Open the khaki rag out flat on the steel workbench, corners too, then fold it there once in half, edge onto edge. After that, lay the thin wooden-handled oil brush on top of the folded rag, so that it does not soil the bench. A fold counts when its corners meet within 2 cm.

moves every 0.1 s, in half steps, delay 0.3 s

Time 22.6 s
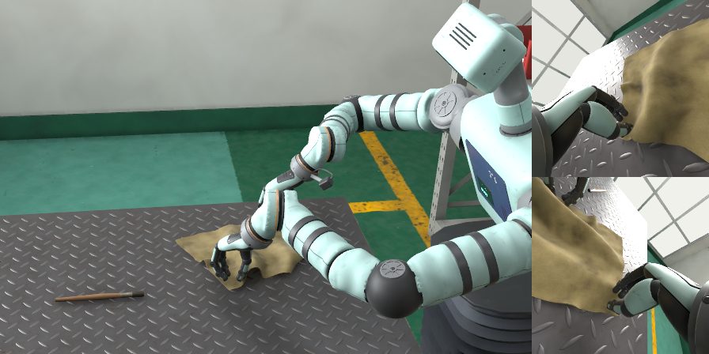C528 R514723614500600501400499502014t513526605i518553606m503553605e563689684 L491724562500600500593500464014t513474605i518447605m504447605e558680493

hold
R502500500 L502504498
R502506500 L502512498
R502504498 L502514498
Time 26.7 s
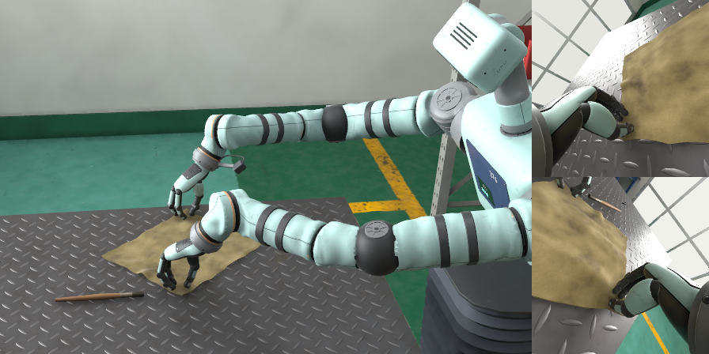C528 R466726621500600500412500453004t513533602i518548604m503551604e550689669 L466725555499600500599501490014t513474604i518447606m504448606e554676515

R563502483500526498500t500497501i500501501m500501501 L506504487500526500500
R563504481500526498500t500496501 L508504489500526500500i500501500
R563504481500526498500t500497501m500500501 L507504491500526498500
R563504481500526498500t500497501i500502501m500500501 L507506493500526498500i500501500
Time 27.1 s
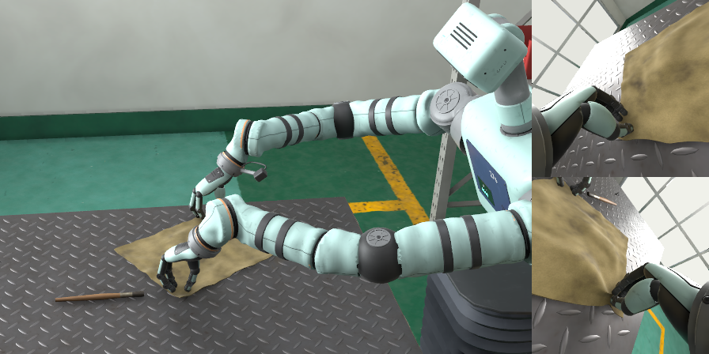C528 R478726619499600500405499468001t513534602i518546604m503550604e555689675 L467725553500600500597500474015t513474604i517446605m503447605e554677512

R562506477500526498500t500497501 L507506495500526500500
R562506475500526498500t500497501 L509504495500526500500
R560506474500524498500 L508506497500524498500t500501500m500499501
R556506476501522496500 L508506499500522498500
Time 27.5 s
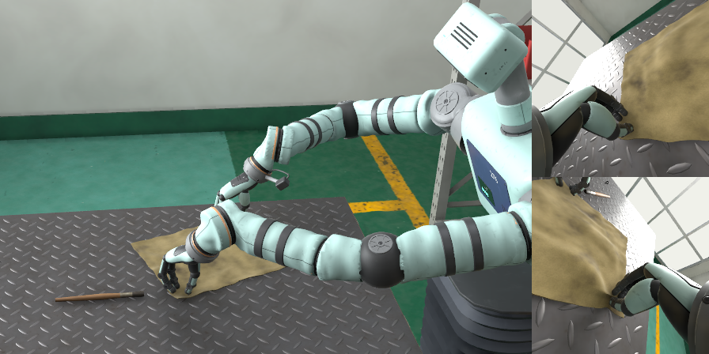C528 R491726615499600500401499488005t513532603i518548604m503549604e558690678 L467725552499600500590500456014t513474604i517447605m503446605e554678510

R548504479501520496500i500501500 L508504499500520498500
R541504480500518498500t500498501 L508504499500518498500m501499501
R533504485500514498500 L508504501500514500500
R526504490500510498500 L508504501500510500500
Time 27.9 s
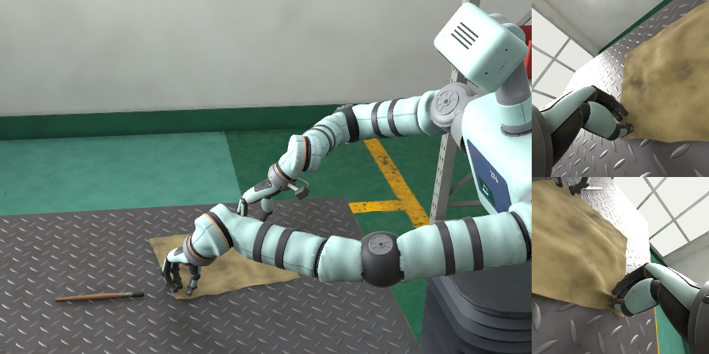C528 R504726609499600500400499508006t513530603i518549605m503549605e557693676 L468726552500600500579500439014t513474604i517447605m503447605e554678511

R515504494t500497501 L508504499500506498500t500501501
R507504497 L506504499
hold
hold
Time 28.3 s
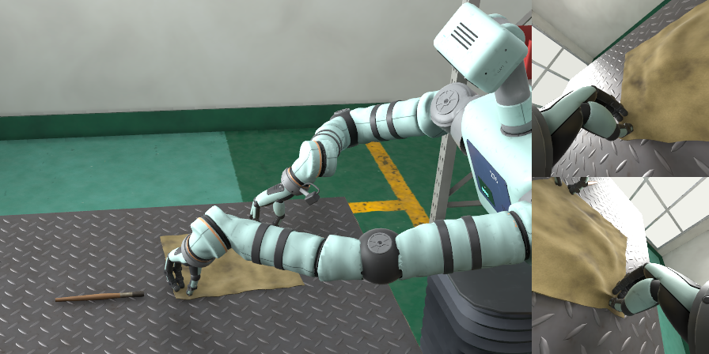C528 R509726607499600500401499515006t513531604i518549605m503549605e556695674 L469726552500600500574500433013t512473604i517447605m504448605e554678513

R498488498m500501501 L504496499t501505500i500498500m499495501
R492472497t500495501i500503501m500504501 L506488499t501512500i500492500m499488501
R479456493t500492501i500508501m500507501 L506480501m499488501
R469450487t500490500i500510500m500509500 L508474501500498500500t500505500m500494500
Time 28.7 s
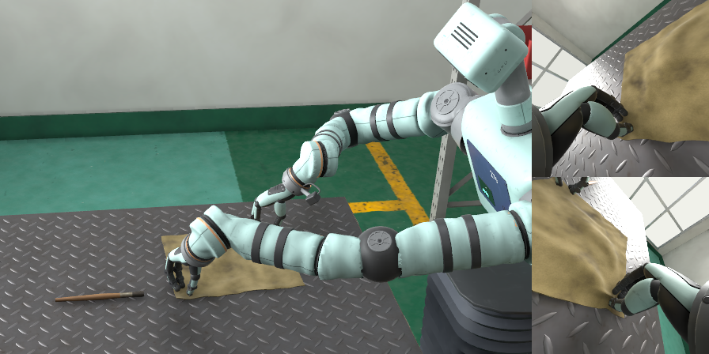C528 R509725607500600500401500515008t513529604i518549605m503550605e556694673 L469725552500600500574500433015t513474605i517447605m504447605e554677513

R462462484500492500500i500508500m500508500 L510478503500490500500m500501499
R456478483500484500500 L508486503502480500500t499499500
R456488483500480500500 L506492503502472500500
R456492483502478502500 L506496503500468500500t500499500
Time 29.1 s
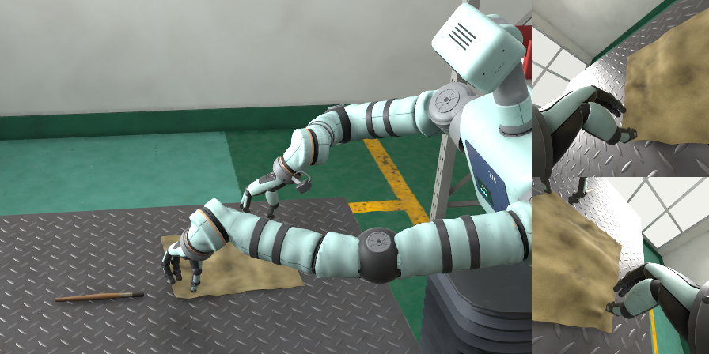C528 R502717604500600500401500513026t513520605i518559605m503559606e551690670 L469721553500600500576499435032t513483605i517440605m503437606e554676510

R452494483500476502500 L506496503500466500500
R448494482500474500500 L505494505500466500500
R446496482500474502500 L505496505500466500500
R444498482500476502500 L505498505500464500500
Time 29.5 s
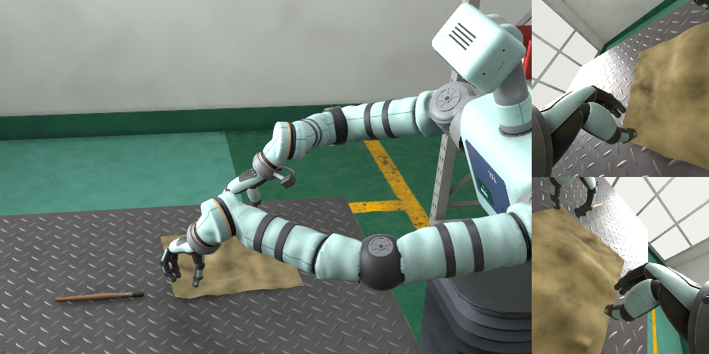C528 R491715601501600500400501496030t512518604i518560605m503561606e549690666 L469721554500600500589500455031t513482605i517439605m503439605e554677507

R444498482500476502500 L505498505500464500500
R450500483500476502500 L505498505500466500500
R458502484500476502500 L506500503500468500500
R464504487500478502500 L504500503500470500500
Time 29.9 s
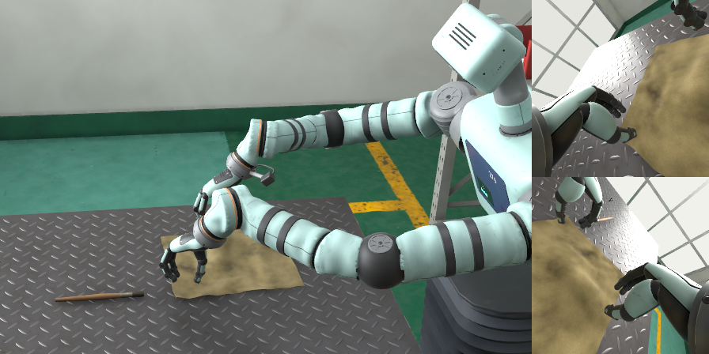C528 R478715597501600501403501478030t512518604i518560605m503561606e545689659 L469721555500600500598500481031t513482605i517439605m503439605e554676508

R464506487500482502500 L504500503500476500500
R463508489500488502500 L506502503500484500500
R466516487500494502500 L506508501500492500500
R469526487 L506512501
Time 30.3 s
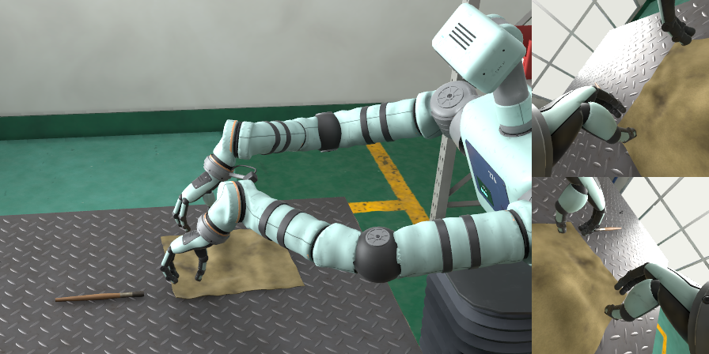C528 R470716594501600501407501463030t512518604i518560605m503561606e543688655 L469721556500600500600500501031t513482605i517439605m503439605e554676511

R479530491 L504514501
R491530495 L504512501
R496524497 L504510501
R498516498 L504506499
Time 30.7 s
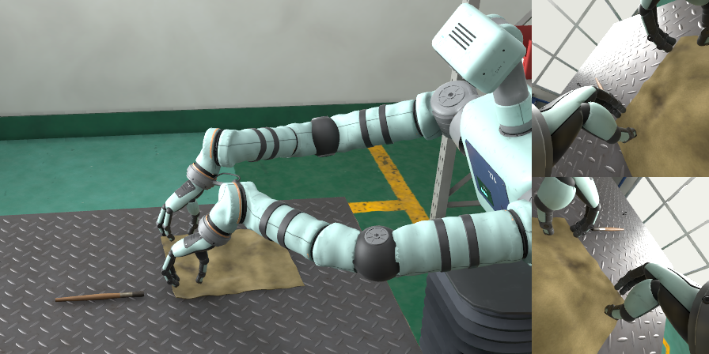C528 R462721592501600501409501459030t512518604i518560605m503561606e541688647 L470724556500600500600500507031t513482605i517439605m503439605e554677513

hold
R502502500 L504504499
hold
Lm501500501
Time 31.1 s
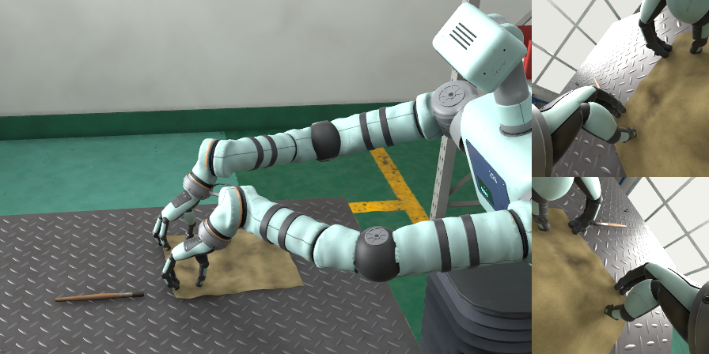C528 R461726591500600501409500459030t512518604i518560605m503561605e541689645 L470725557500600500600500507030t513482605i517439605m503439605e554678514

Rt500503500i500497500m500497500 Lt500497500i500502501m501502501
Rt500505500i500495500m500495500 Lt500495500i500504501m500504501
Rt500505500i500495500m500495500 L504504499t500494500i500505500m500505500
Rt500505500i500495500m500495500 Lt500495500i500507500m500505500
Rt500504500i500495500m500495500 Lt500495500i500507500m500505500
Rt500504500i500495500m500495500 Lt500495500i500506500m500505500
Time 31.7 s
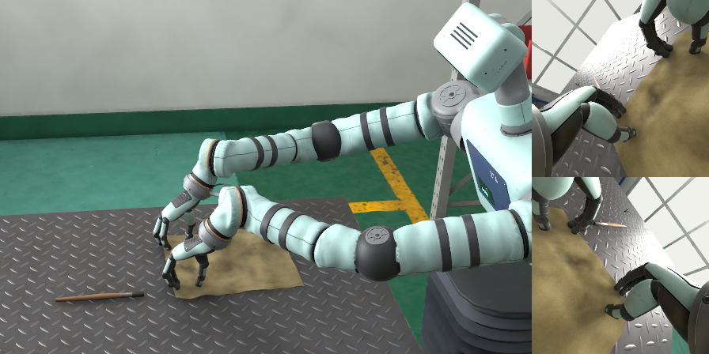C528 R461726591500600501409500459025t513520604i518558605m504558605e541690645 L470725557500600500600500507026t513480605i517440606m504441605e554678514

Rt500504500i500495500m500495500 Lt500494500i500507500m500505500
Rt500505500i500495500m500495500 Lt500494500i500507500m500505500
Rt500505500i500495500m500495500 Lt499494500i500507500m500505500
Rt500505500i500495500m500495500 Lt500494499i500507499m500505500
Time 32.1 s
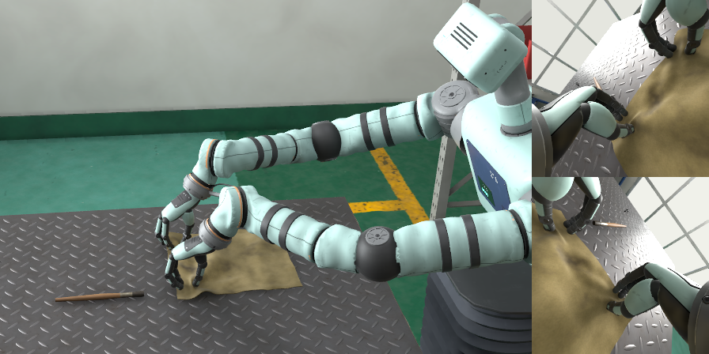C528 R461726591500600501409500459013t513525605i518551605m504551605e541690645 L470725557500600500600500507014t513474605i517448606m504448605e554678514

Rt500505500i500494500m500495500 Lt500493499i500508498m500506500
Rt500506500i500494500m500495500 Lt500493500i500507498m500506500
Rt500506500i500494499m500495500 Lt500497500i500502500m500505500
Rt500507499i500494498m500494499 Lt500499499m500506499
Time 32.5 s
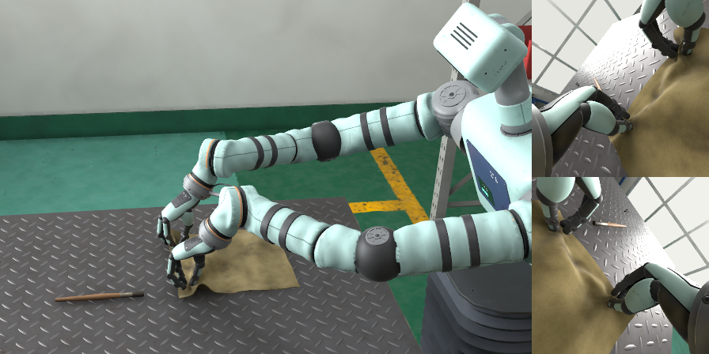C528 R461726591500600501409500459004t513529605i518546606m504546605e541690645 L470725557500600501600500507003t513469605i517454606m504453606e554678514

Rt500507498i499495498m500498499 Lt500491497i499506498m500503498
Rt500513496i499492497m500496498 Lt501486496i499509497m500504498
Rt501518494i498489496m501494497 Lt501481494i499510496m500504497
hold
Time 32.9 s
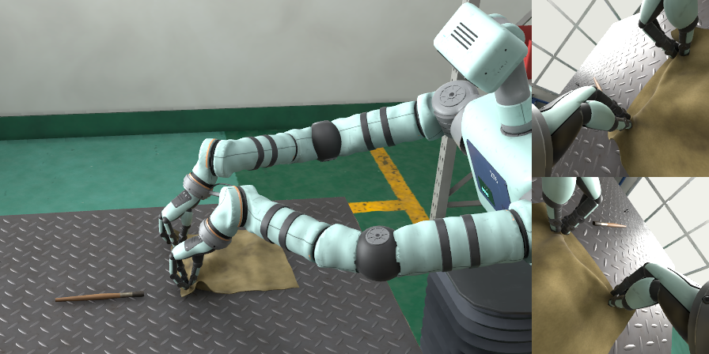C528 R461725591500600501409500459000t513531606i518543606m503542606e541689645 L470725557500600500600500507000t513468606i518457606m503458606e554678514

hold
R506496501i499488495 L505498497e498494500
R508488503 L508490499i499511496
R512472504 L512474500
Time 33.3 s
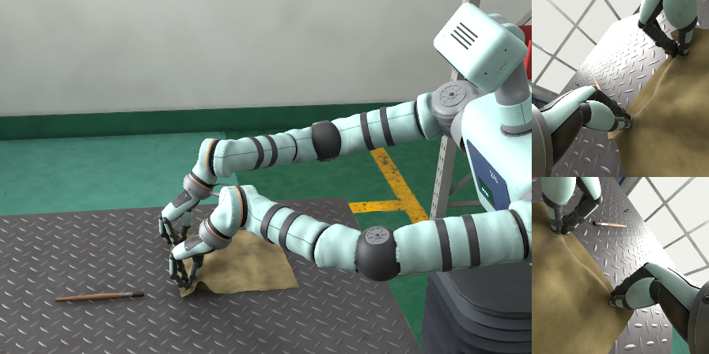C528 R461725591500600501409500459000t513532606i517543606m504541606e541689645 L470725557500600500600500507000t513466606i518457606m503458605e554678514

R516460502 L518460503
R520456503 L522456501m501503499
R518458503 L520460501
R514466502 L514466502
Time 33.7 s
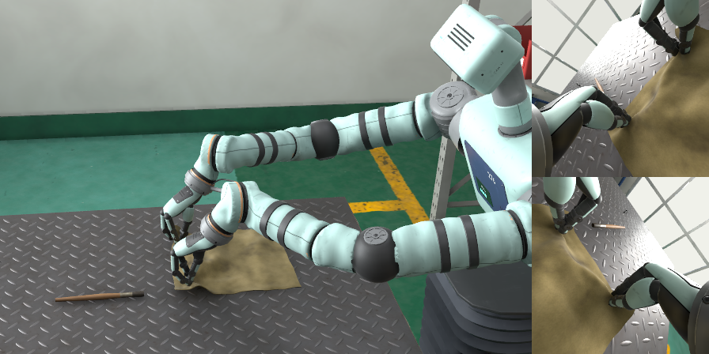C528 R462722592500600501409500460000t512532606i516543606m504542606e541689647 L471722557500600500600500507000t511461604i518460605m503460604e554676512

R512474502 L512474502
R508484501 L508484501
hold
hold
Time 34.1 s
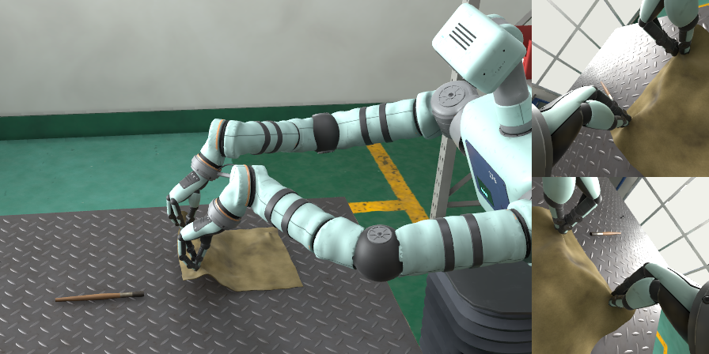C528 R465714592500600501409500460000t512532606i516543606m504542606e541686650 L474714558500600500600500507000t511461604i518460605m504460605e553673508

hold
hold
hold
L504498499
hold
hold
L504498499
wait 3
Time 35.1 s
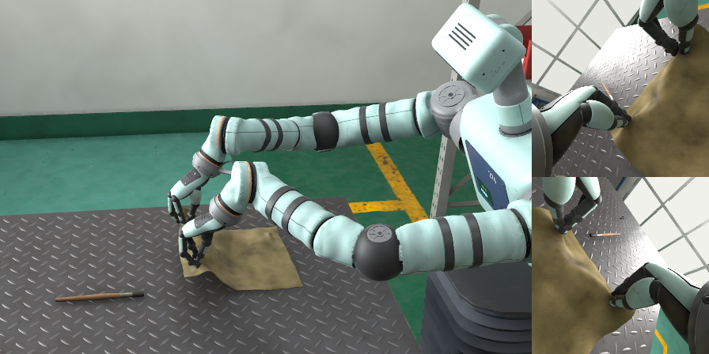C528 R466713593500600501409500460000t512532606i516543606m504542606e541686650 L475713558500600500600500507000t511461604i518460605m504460605e553673508

R498504498 L498506498t502489496i499506497m500502499
R494512497 L495516495t502500499i500498500m500495500
R494518497 L495522495t501514501i500486502m500487501
R494520497 L492522497t502518500i499480500m500484501
R492520497 L492522497t502518500i500482500m500484500
R492518497 L493522495i499491498m500490500
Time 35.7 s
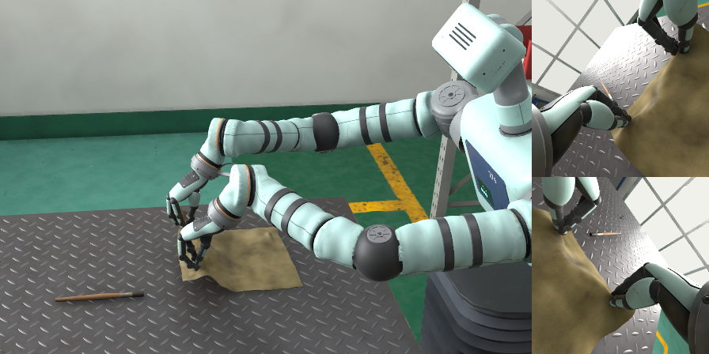C528 R465715592500600501409501459000t512532606i516543606m504542606e541686649 L474716557500600500600500507000t511461604i519460605m504459605e553674509

R494518497 L493524495i500494499
R494518497 L495522495
R494516497 L496516497
R496510497 L496510497
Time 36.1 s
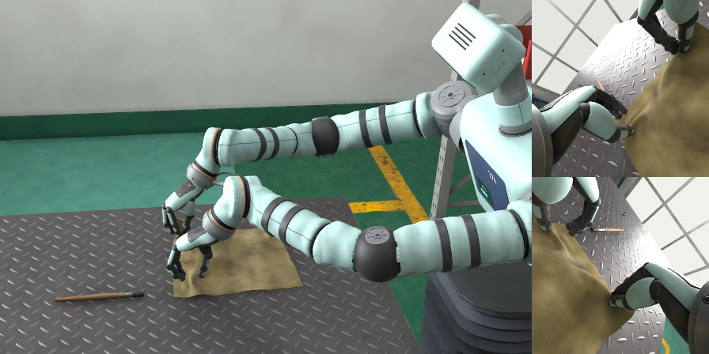C528 R462721592500600501409501459000t512532606i516544606m504542606e541688646 L471722557500600500600500507027t513480604i518442605m504440605e554676512

R500502498 L500504498
hold
hold
Lt500498501i500501501m500502501
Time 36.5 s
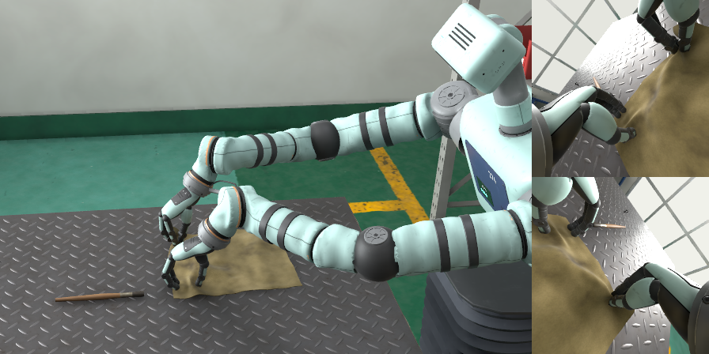C528 R461724591500600501409501460000t512532606i516544606m504542606e541689645 L469726556500600500600500507029t513482604i518440605m504440605e554677514

Lt500495500i500504500m500504500
Lm500504500
Lt500494500i500505500m500505500
Li500504500m500504500
Lt500496500i500504500m500504500
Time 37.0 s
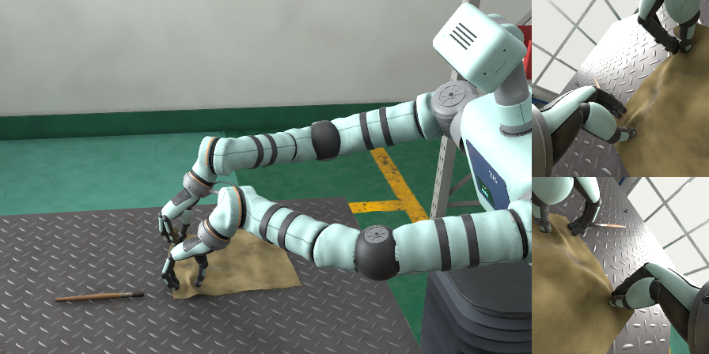C528 R461724591500600501409500460000t512532606i516544606m504542606e541689645 L469725556500600500600500507025t513480605i518442605m504443605e554677514

Lt500495500i500504500m500504500
Lt500495500i500504500m500504500
Lt500495500i500504500m500504500
Lt500495500i500504500m500504500
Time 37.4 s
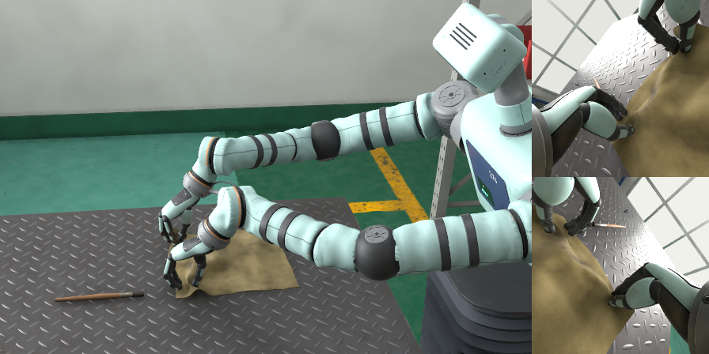C528 R461724591500600501409500460000t512532606i516544606m504542606e541689645 L469725556500600500600500507017t513476605i518446605m504447605e554677514

Lt500494499i500504500m500504500
Lt500494499i500505500m500504500
Lt500495500i500505500m500504500
Lt500496500i500505500m500504500
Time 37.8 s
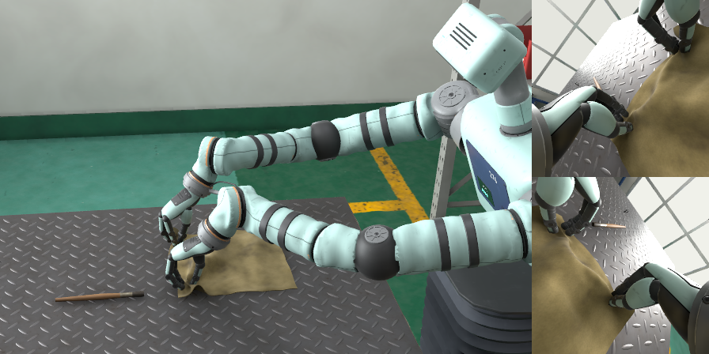C528 R461724591500600501409500460000t512532606i516544606m504542606e541689645 L469725556500600500600500507007t513471605i518451605m504452605e554677514

Lt500494500i500505499m500505500
Lt500495500i500506499m500505500
Lt500498499i500502500m500506500
Lt500490497i499506498m500503498
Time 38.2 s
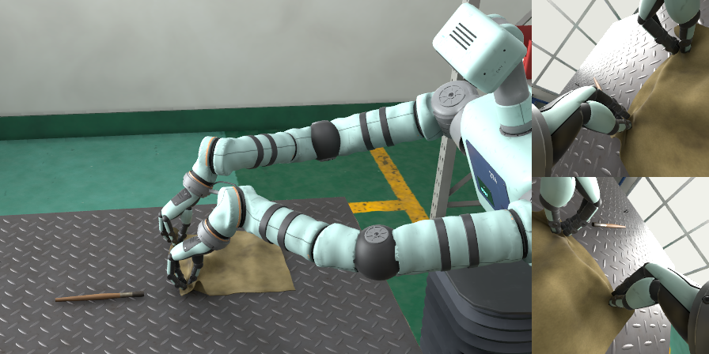C528 R461724591500600501409500460000t512532606i516544606m504542606e541689645 L469725556500600500600500507000t513468605i518455606m504456605e554677514

Lt501484495i498509496m500504497
Lt501480494i498511496m500504497
hold
R504490501 L507498497
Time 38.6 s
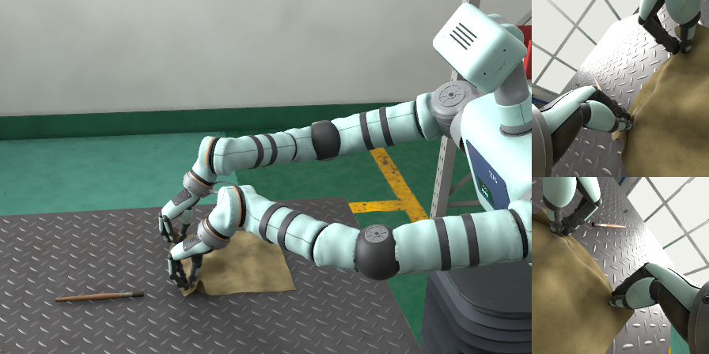C528 R461724591500600501409500460000t512532606i516544606m504542606e541689645 L469725556500600500600500507000t513469606i518457606m503459606e554677515

R508484501 L510488497
R512474502 L514474500
R516466502 L518462501
R520462503 L520458503
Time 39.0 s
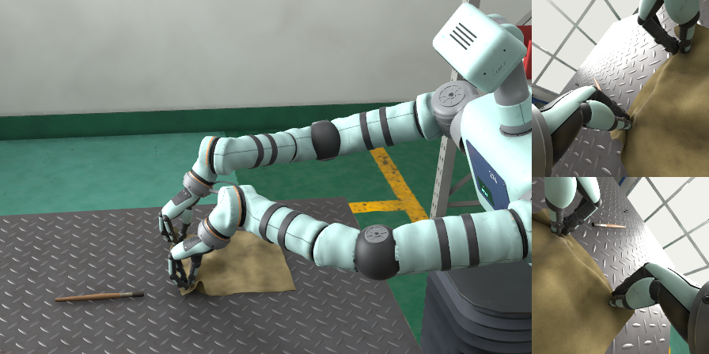C528 R461724591500600501409500460000t512532606i516544606m504542606e541689645 L469725557500600500600500507000t512468606i516456606m503459605e554677514

R518464503 L518458503e497480493
R514470502 L516464502
R512476502 L512474500
R508486501 L508484501
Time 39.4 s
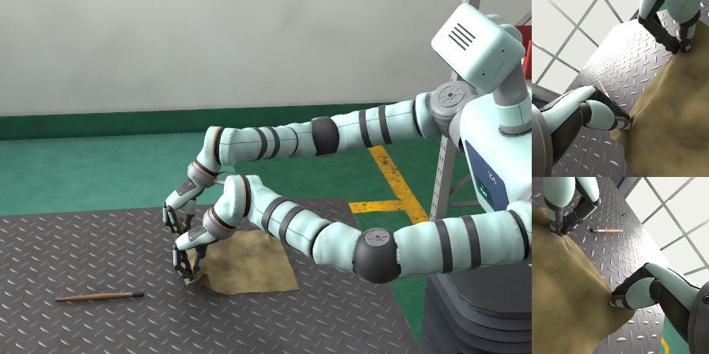C528 R464718592500600501409500460000t512532606i516544606m504542606e541688648 L472719557500600500600500507000t512467606i516456606m502459605e554675510

hold
hold
hold
R514488500499500504500 L514488498499500506500
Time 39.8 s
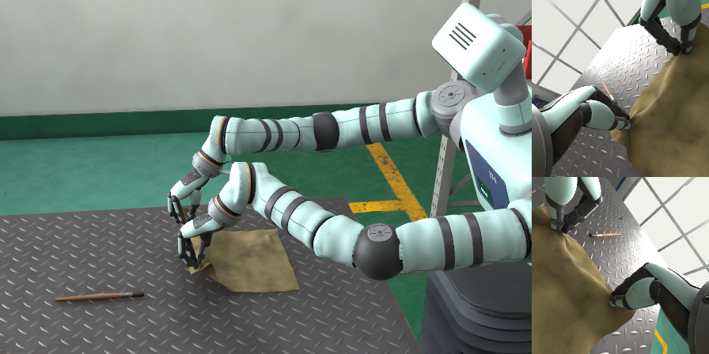C528 R466713592500600501409500460000t512532606i516544606m504542606e541686650 L474713558500600500600500507000t512467606i516456606m502459605e553672508

R528478500496502512500 L526478500496502512500
R540468502495504518500 L538470500496502516500
R550462503495504521500 L548464501495504519500
R560462505493504523500 L556462502494504525500
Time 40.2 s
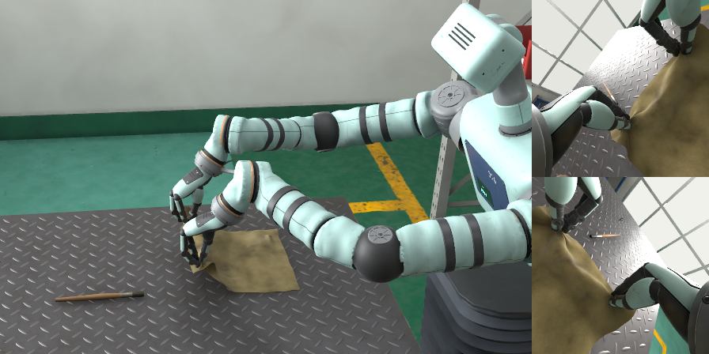C528 R468711593496600500408496460000t512532606i516543606m504542606e542687653 L476711558496600499600504506000t512467606i516456606m502459605e554673505

R566466508492504527500 L562466505494504527500
R559476509494504529500 L558476506492504529500
R553486508493502531500 L552488506491500531500e507512481
R549496507493500533500 L549496507493500531500
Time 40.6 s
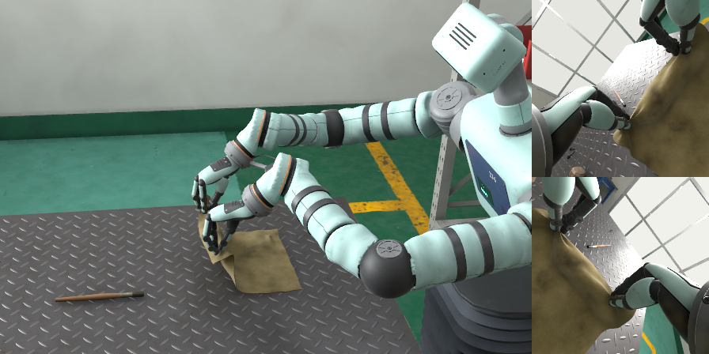C528 R478705593480598496409480463000t512532606i516543606m504542606e546689661 L486704558479598496598521503000t512467606i516456606m502459605e555673497

R549500507493500533500t502518494 L549500509493500533500
R549504507493500533500 L549504509493500533500
R549510509495500534500e553538528 L549508509493500533500
R549516509496500530500 L549516509494500529500
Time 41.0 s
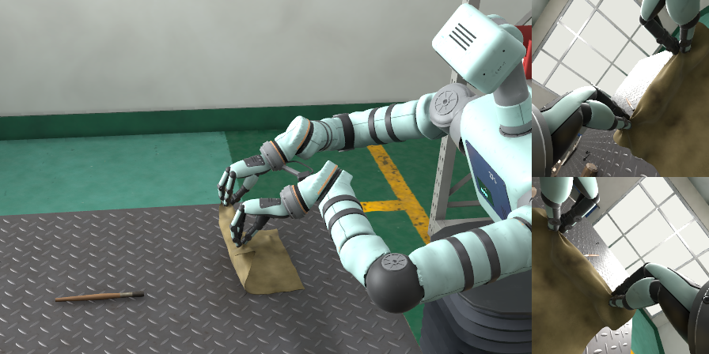C528 R490702595453588490418453467000t512532606i516543606m504542606e558698673 L497702560453588491588547500000t512467606i516456606m502459605e558678491

R549524507495500523500 L551526510495500523500e513544510
R546532507497500518500 L547534509495498518500e513542510
R540536506498500514500 L542536506496498514500e513540510
R534534505498500512500 L538534506499500510500
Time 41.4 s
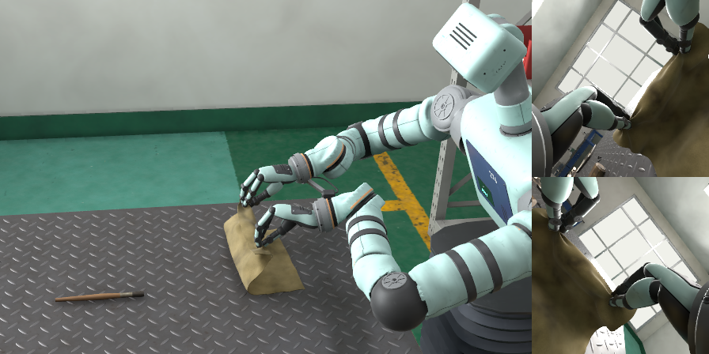C528 R500705597435575487431435469000t512532606i516543606m504542606e570706679 L508706562435575487576565497000t512467606i516456606m502459605e561687492

R528530504499500510500 L530528504499500508500
R522522503499500506500 L522520503499500508500
R516514502499500504500 L518516503
R510506499 L510508501500500502500
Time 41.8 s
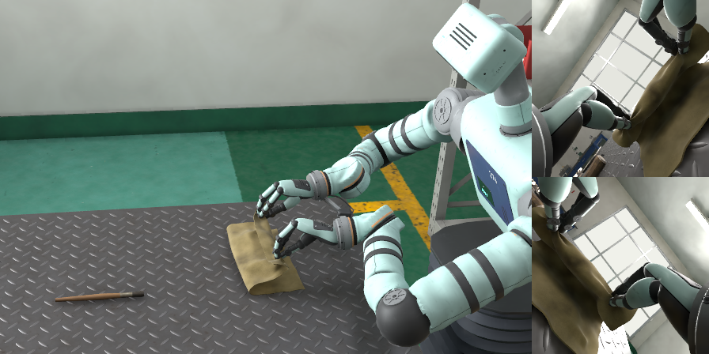C528 R508713599429569485437428470000t512532606i516543606m504542606e580713681 L515713563429569486570572497000t512467606i516456606m502459605e564696494

R504502499
hold
hold
hold
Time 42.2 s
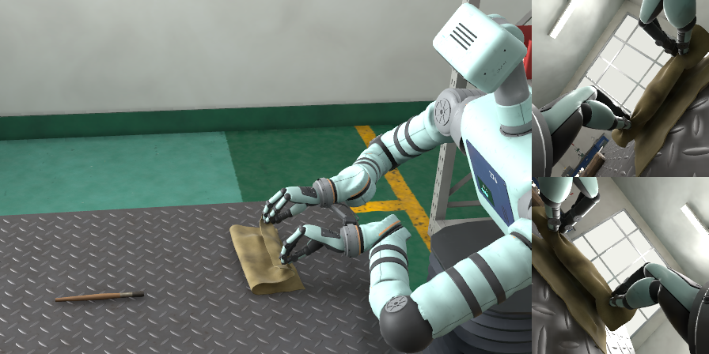C528 R510715599427567485438427470000t512532606i516543606m504542606e583714681 L517715564427567486568573496000t512467606i516456606m502459605e565698495

hold
hold
L500496498
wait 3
R496496499 L504498499
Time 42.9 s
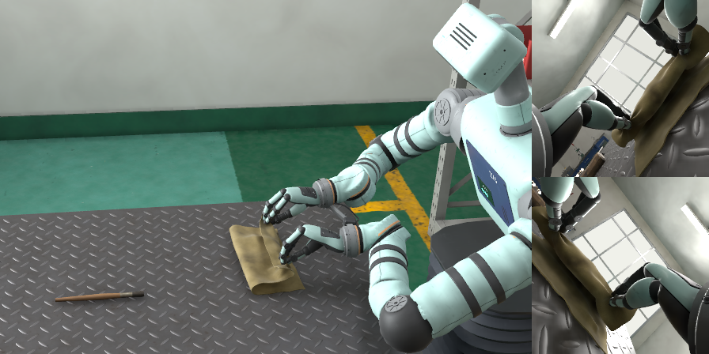C528 R510715599428567485438427470000t512532606i516543606m504542606e583714681 L517715564427567486568573496000t512467606i516456606m502459605e565698495

R490496499 L506498499
R494496497
hold
hold
Rt502517494
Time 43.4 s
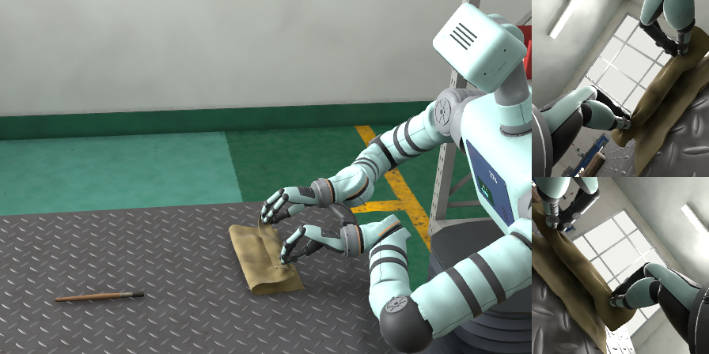C528 R508715599428567485438427470000t512532606i516543606m504542606e582714681 L518715564427567486568573496000t512467606i516456606m502459605e565698495

Rt501510496i501494498m499500498 Lt502489496i501505498m501499499
Rt501498498i502506500m499510500 Lt501502499i501494500m501490500
Rt501489499i502513501m500515500 Lt501512499i501488500m501488500
Rt501487499i501516499m500512499 Lt500514499i500487499m501485500
Rt500489500i500512499m500509500 Lt500512499i500489499m500490500
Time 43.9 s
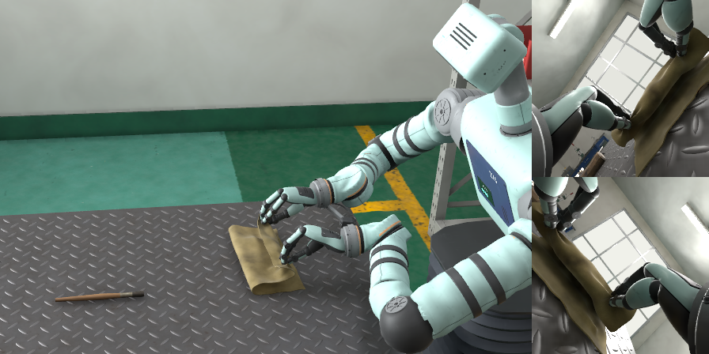C528 R508715599428567485438427470000t512532605i517544606m503544605e582714681 L518716564427567486568573496000t513467606i517454606m503456605e565698495

Rt500495500i500505499m500505500 Lt500505499i500495499
hold
Rm500501500 L504494499
R508486499 L508484499
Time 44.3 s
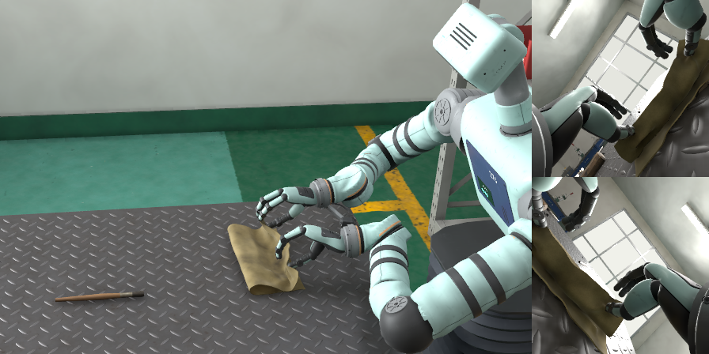C528 R508715599428567485438427470025t513520604i518558605m503557605e582714681 L518715564427567486568573496025t513479605i517442605m504442605e565698495

R514472500 L512474502e498494502
R514462502502498500500 L510460501500500500500e493488503
R510456501504496501500 L502448498500500498500e490484501
R500458498512490502500 L490444497501500494500e488476498
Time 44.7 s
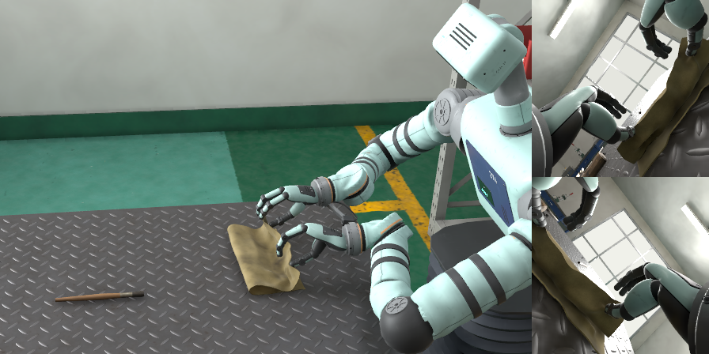C528 R509713599428567485438427470027t513519605i518559605m503559605e582713681 L519713564427567486568573496026t513480604i518441605m503441605e565698495

R493458495520484503500 L479442493501500490500e484466496
R484458487524482503500 L472432482502500488500e484452484
R473458478526480504500 L470426469502500486500e488446472
R468466469526478504500 L476428458504500486500e493446463
